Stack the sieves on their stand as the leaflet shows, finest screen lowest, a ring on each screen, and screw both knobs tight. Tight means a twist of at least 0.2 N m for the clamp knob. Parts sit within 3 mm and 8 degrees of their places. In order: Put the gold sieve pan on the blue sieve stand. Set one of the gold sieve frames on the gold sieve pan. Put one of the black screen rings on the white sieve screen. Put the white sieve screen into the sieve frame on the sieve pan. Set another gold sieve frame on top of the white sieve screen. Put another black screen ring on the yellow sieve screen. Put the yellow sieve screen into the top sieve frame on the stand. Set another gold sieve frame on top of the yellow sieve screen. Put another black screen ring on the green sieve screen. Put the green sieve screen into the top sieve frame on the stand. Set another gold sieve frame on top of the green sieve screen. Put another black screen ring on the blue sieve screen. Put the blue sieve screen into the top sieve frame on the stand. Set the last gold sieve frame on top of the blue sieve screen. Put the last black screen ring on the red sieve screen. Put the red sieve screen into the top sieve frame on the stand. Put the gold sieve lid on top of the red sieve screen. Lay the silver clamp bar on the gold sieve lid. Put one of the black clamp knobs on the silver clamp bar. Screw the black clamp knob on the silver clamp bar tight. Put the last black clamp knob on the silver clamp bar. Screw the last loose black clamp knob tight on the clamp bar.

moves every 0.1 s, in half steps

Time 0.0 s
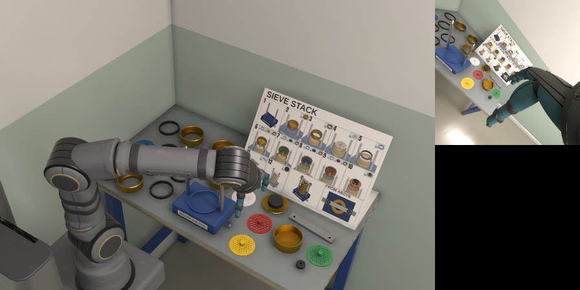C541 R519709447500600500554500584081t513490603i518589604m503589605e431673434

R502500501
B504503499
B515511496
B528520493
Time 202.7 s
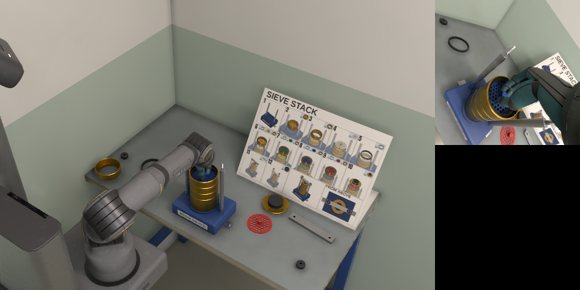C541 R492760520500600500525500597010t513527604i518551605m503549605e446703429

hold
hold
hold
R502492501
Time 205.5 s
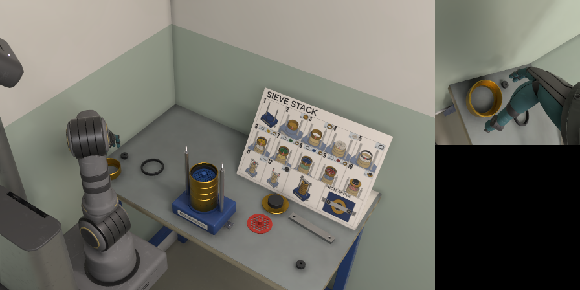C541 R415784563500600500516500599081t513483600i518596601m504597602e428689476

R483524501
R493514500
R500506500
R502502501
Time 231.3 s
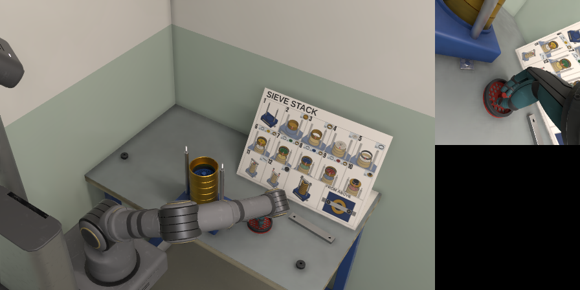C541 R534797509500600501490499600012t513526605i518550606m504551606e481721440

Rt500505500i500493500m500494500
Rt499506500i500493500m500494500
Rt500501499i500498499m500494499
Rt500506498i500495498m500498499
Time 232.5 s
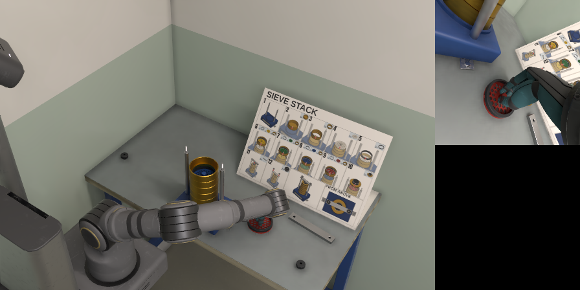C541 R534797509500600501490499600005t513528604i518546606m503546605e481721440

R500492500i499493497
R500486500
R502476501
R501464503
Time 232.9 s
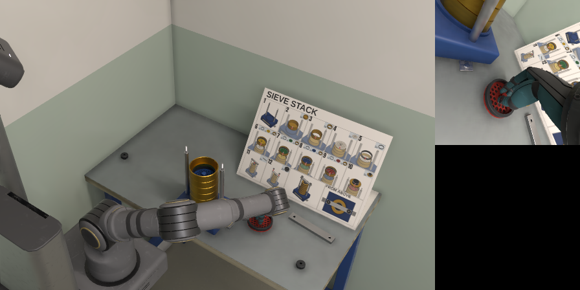C541 R534795509500600500490500599005t513529604i518546606m503546605e480720441

R495444509500502500500
R489422514500504500500
R477396526499506502500
R468376537499508502500
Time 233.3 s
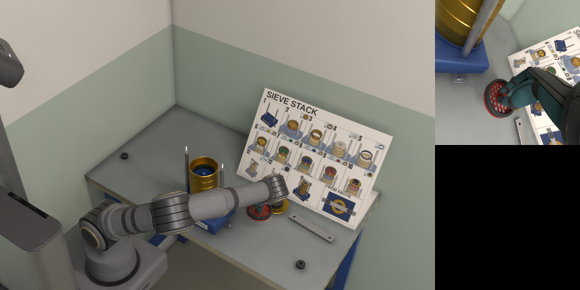C541 R532783511500600500492500600005t513529604i518546606m503546605e477715442

R457364546499512502500
R448362553500514500500i499491497
R442364556500514500500t501512496i499490496
R435366556500514500500t501513496m501496498
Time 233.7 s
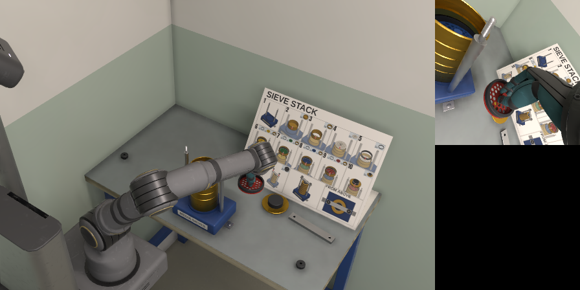C541 R525762518500600500499500600005t513529604i517546606m503546605e467704446

R422372553500516500500
R405384547500516500500e396442527
R386410533499518502500e395460499
R375438516499518502500e401480462
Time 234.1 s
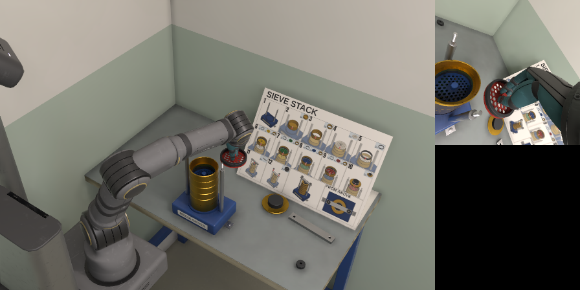C541 R510744525501600500508500600005t513528604i517546606m504547605e452694450

R378470492499516502500e415500436
R394494474499514502500e433516418
R418512468500510500500e453524424
R447520472e473526437
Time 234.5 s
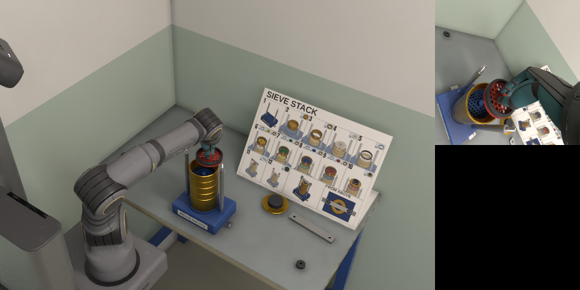C541 R494743522500600500515500599005t513528604i517546606m504547605e441695440

R468518483e490520456
R486514492e502514473
R495508497e507508485
R500504500499500502500
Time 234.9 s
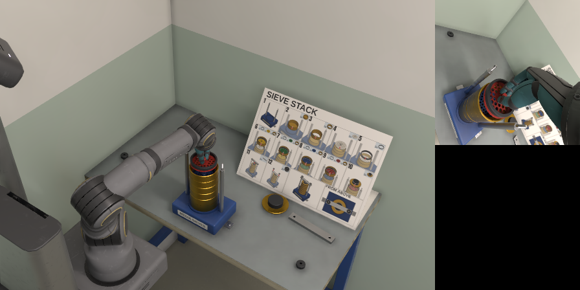C541 R492746520501600500516500599005t513528604i517546606m504547605e440698434

hold
hold
hold
R501500498
R500502496
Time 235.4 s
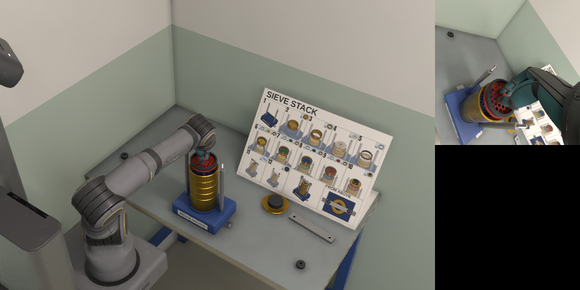C541 R492746520500600500516500599005t513528604i517546606m504547605e440698434

R500504496e506510487
R500508496e508512486
R501512498e511512486
R500514500
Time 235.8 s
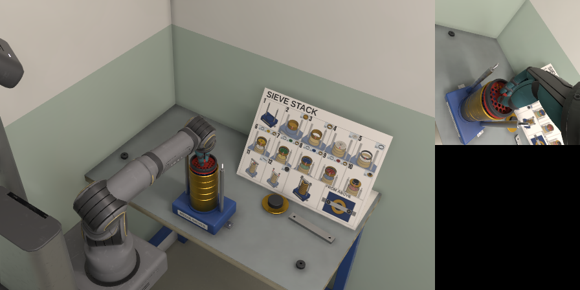C541 R491747519500600500516500599005t513528604i517546606m504547605e441699432

R502514501
R502516501
R502516501
R502516501
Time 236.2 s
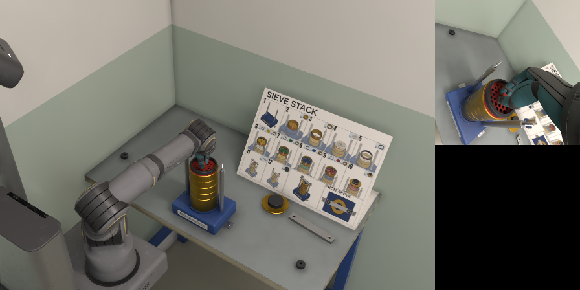C541 R492749519500600500516500599005t513529604i517546606m504547605e442700432

R501516503
R501518503
R501518503
R502516504
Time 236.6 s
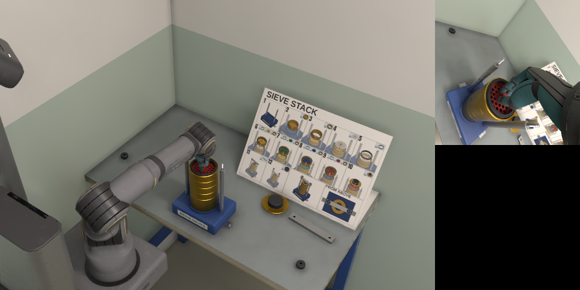C541 R491752520500600500516500599005t513529604i517546606m504547605e442700432

R502516504
R502514504
hold
R502504501
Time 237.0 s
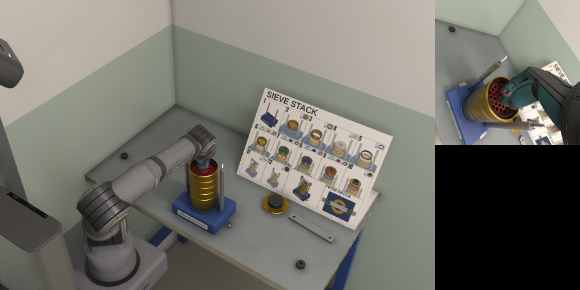C541 R492754520500600500516500599005t513529604i517546606m504547605e443700432

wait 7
R502502501t501507498i500495498m500498499
Rt500499500i500499500m500499500
Ri500501500m500501500
R502500501t500499500i500502500m500502500
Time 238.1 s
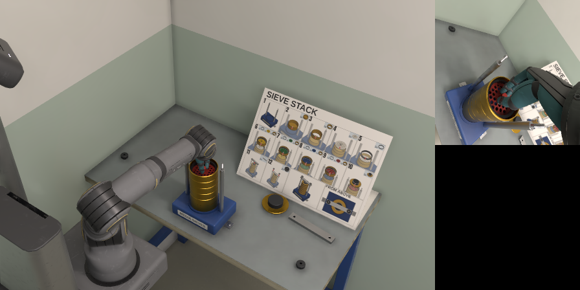C541 R492754520500600500516500599008t513527605i517547606m504548605e443700432

Rt500498500i500502500m500503500
Rt500497500i500503500m500503500
Rt500493500i500510500m500508500
Rt500496500i500508500
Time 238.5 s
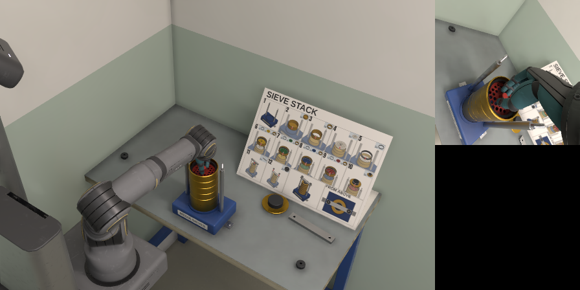C541 R492754520500600500516500599018t513522605i518553606m504554605e443700432

Rt500498500m500505500
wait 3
R502492501
R502476501
R512460507500504500500t500496500i500505500m500505500
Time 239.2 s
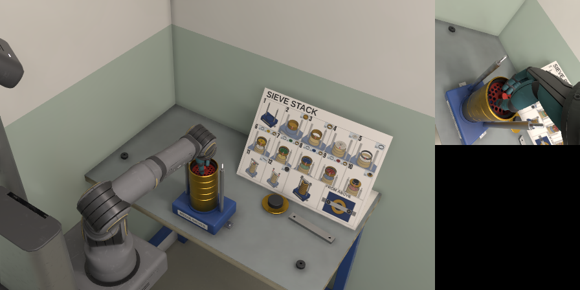C541 R492753520500600500516500599022t513522605i518557606m504557605e443700432

R533452518500508500500t500490500i500510500m500510500
R563462532500514500500t500485500i500515500m500515500
R595484545500520500500t500484500i500516500m500516500
R617512547500526500500e544468596
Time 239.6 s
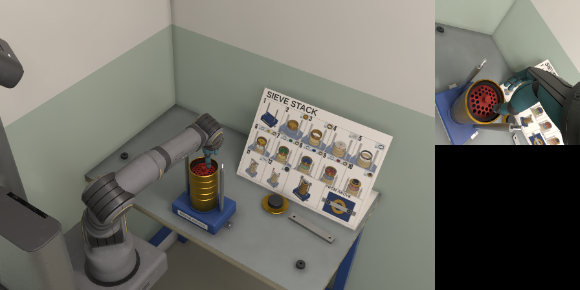C541 R499747523499600500522500598050t513509605i518571606m504571605e446697438

R630538541501528498500i500506499
R634556531501530498500
R633572521502530497500
R628584513500530496500
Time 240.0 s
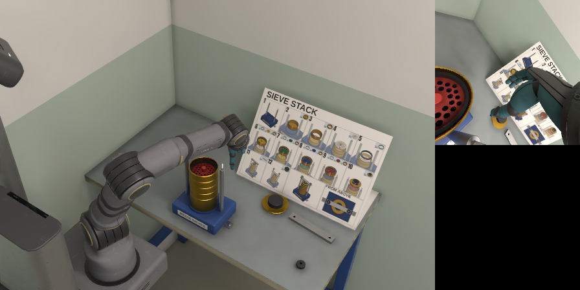C541 R518754529498600500536500593062t513502605i518577605m504577605e455695451

R623596506499528497500
R615606501499526497500
R607616498499526497500
R593618494499522497500
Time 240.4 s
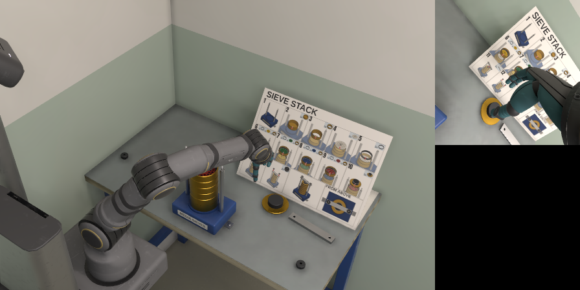C541 R534766530499600500547500588062t513502605i518577605m504577605e469702456

R574612494498518499500
R554596493498512499500
R534574495498508499500
R519552495
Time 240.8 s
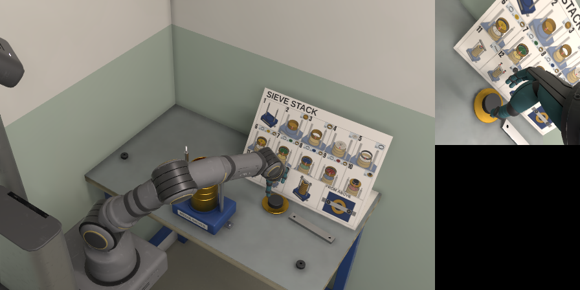C541 R546783529499600500555500583062t513502605i518577605m504577605e478709459

R510532499501504498500
hold
hold
R500502500
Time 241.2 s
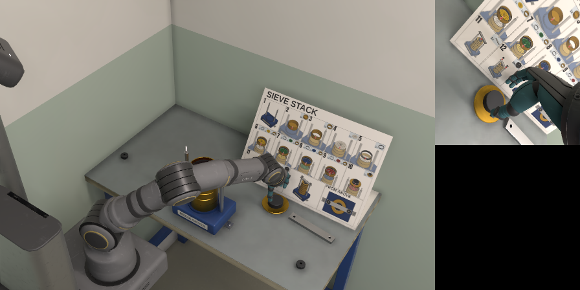C541 R547787529500600500557500582062t513502605i518577605m504577605e479710460

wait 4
R500500500
hold
hold
R498512496
R499526494
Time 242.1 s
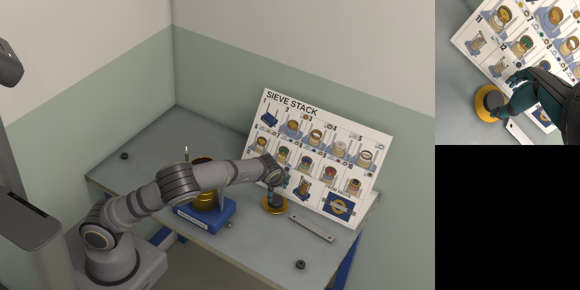C541 R547787529500600500557500582062t513502605i518577605m504577605e479710459

R499538494
R499542497
R498536499
R500528500
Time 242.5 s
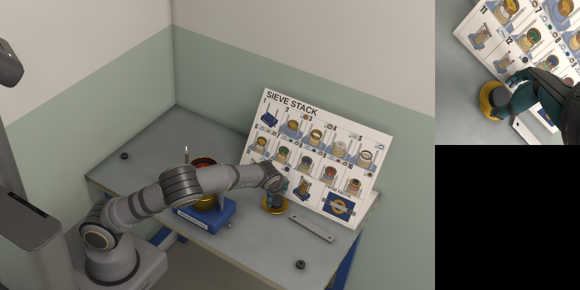C541 R547793528500600500557500582062t513502605i518577605m504577605e481712459

R500516500
hold
hold
Rt500502500i500497500m500497500
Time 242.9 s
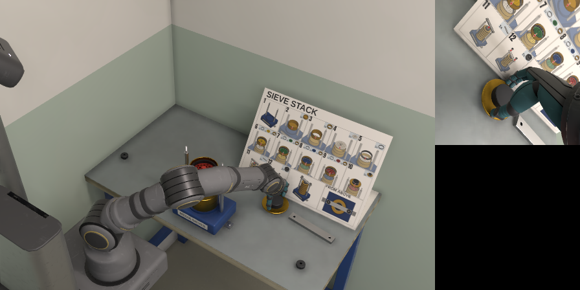C541 R547795528500600500557500582062t513502605i518577605m504577605e481713459

Rt500507500i500491500m500492500
Rt500511500i500487500m500488500
Rt500510500i500488500m500488500
Rt500510500i500495500m500495500
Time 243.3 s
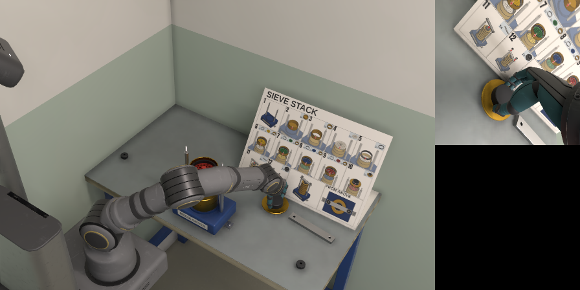C541 R547795528500600500557500582043t513510605i518566605m504566606e481713459

Rt500501500i500499500m500500499
Rt500508499i500496499m500499499
Rt501514498i500491499m500496499
Rt501516497i500490498m500494499
Rt501517497i500488498m500492499
hold
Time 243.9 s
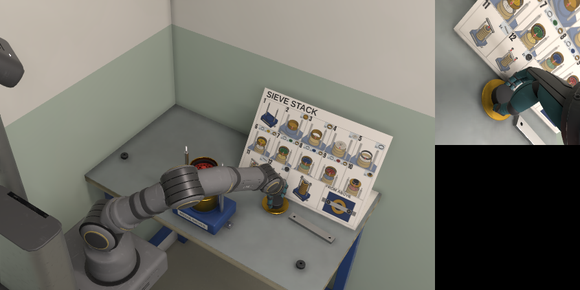C541 R547796528500600500557500582041t513512605i518565605m504566605e481713459

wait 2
R500496500
R500492500
R500486500
R500476500
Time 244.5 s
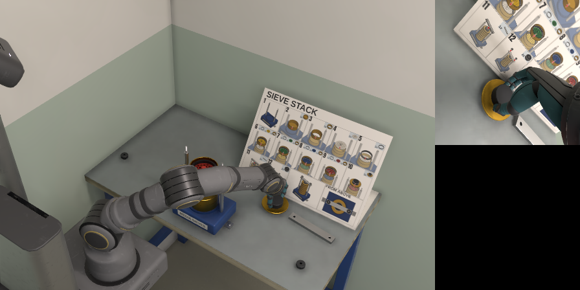C541 R547795528500600500557500582041t513511605i518565605m504565605e481713459

R499464502
R492444502500502500500
R482426503499504502500
R465404504499508502500e443446500
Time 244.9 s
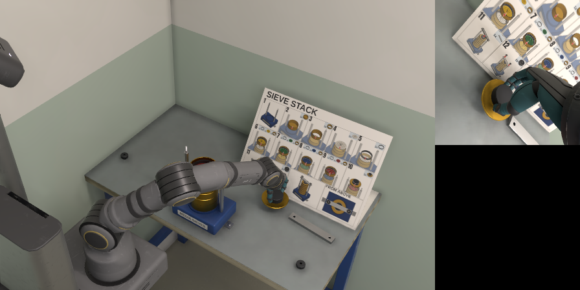C541 R546788528500600500557500582041t513511605i518565605m504565605e478709459

R447388505499512502500e423434502
R433378506500516500500e403426508
R423376506500520500500e387426515
R414380506500522500500
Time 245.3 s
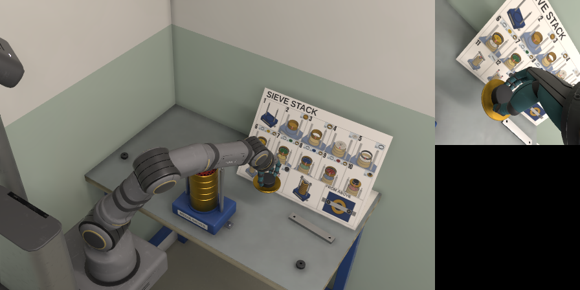C541 R538770529500600501563499577041t513511605i518565605m504565605e465699460

R410382505500522500500
R406392503499522502500
R405404502496522502500e321468610
R398414501496524502500e311494630
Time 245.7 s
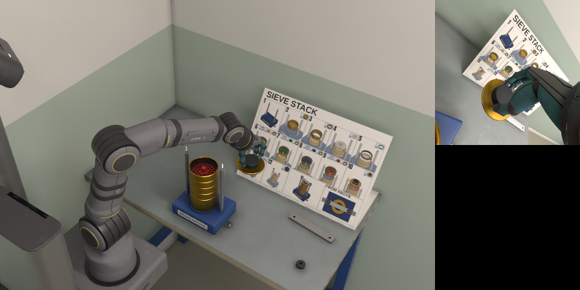C541 R524753529500600500572499569041t513511605i518565605m504565605e442690468

R390418500499524502500e310520620
R379424491502524501500e315540590
R373436478503524499500
R381464464503522499500
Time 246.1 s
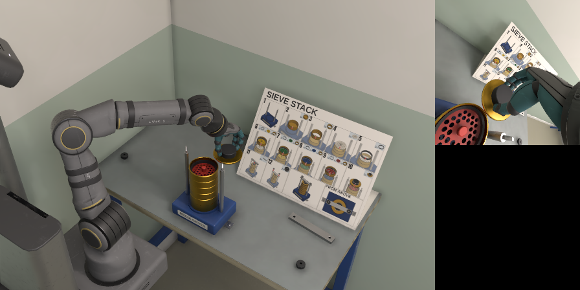C541 R507742527500600499581501559041t513511605i518565605m503565605e414693484

R398490456503520499500
R426508459502514501500
R452520468499510502500
R475520480499506502500
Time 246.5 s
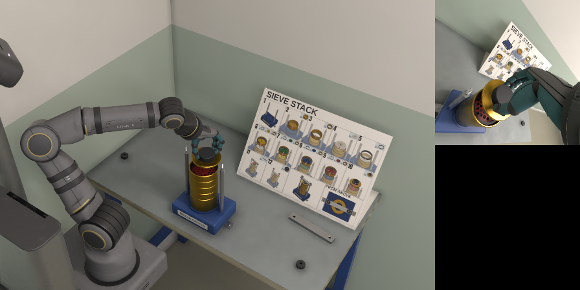C541 R493742521501600500585499552041t513511605i518565605m503565605e397701485

hold
R498508496
hold
hold
